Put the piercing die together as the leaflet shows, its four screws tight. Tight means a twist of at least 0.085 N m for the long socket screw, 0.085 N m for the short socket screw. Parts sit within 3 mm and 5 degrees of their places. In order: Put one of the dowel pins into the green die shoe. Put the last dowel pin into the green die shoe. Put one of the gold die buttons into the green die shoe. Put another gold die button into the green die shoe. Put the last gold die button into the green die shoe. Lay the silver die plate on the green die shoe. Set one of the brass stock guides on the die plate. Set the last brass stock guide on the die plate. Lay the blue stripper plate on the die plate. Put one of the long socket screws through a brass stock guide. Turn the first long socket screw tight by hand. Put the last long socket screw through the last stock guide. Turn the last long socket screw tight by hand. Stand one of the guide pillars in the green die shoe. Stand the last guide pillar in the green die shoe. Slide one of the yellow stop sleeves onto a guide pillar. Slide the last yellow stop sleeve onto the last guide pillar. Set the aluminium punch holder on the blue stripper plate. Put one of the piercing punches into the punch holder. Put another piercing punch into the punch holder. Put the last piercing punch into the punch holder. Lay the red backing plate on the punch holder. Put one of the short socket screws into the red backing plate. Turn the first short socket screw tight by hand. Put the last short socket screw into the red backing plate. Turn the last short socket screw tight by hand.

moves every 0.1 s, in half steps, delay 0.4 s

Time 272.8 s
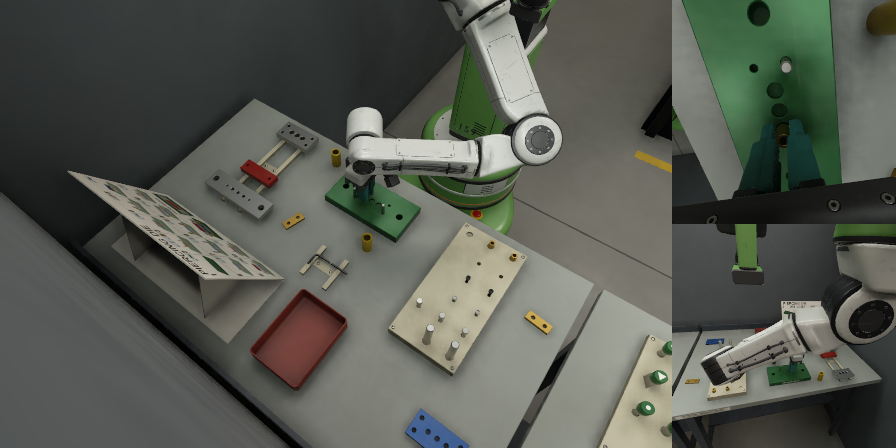C558 R502740422500600500438500421013e584680409

R500498500
hold
R500500500
R500502500
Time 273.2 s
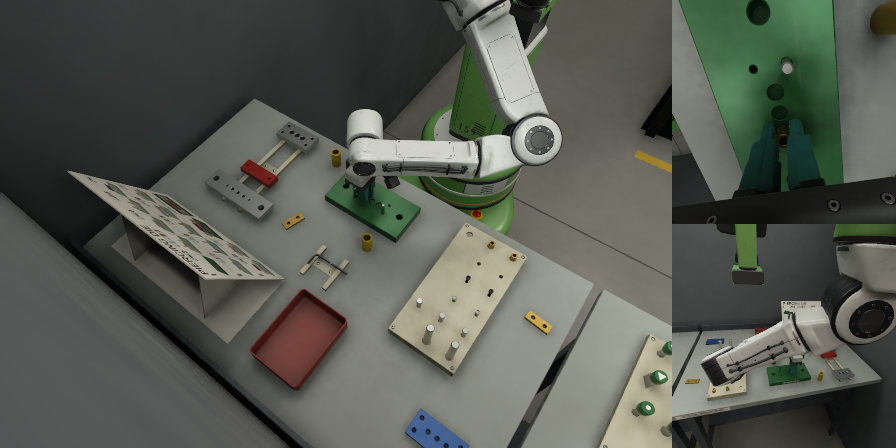C558 R502741422500600500438500421013e584680409

R500504500499500498510
hold
R500502500500500500500
hold
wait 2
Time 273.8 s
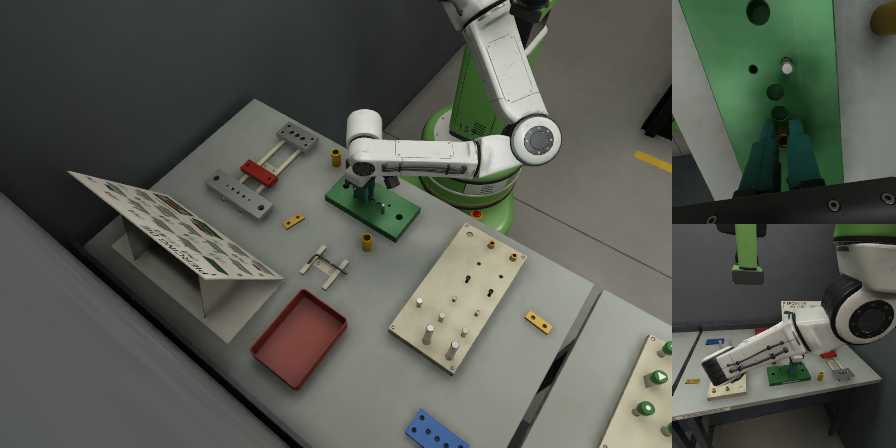C558 R502741422500600500438500421013e583680409

R500490500
R502474499
R509458495
R523444488
R546448475500500500509
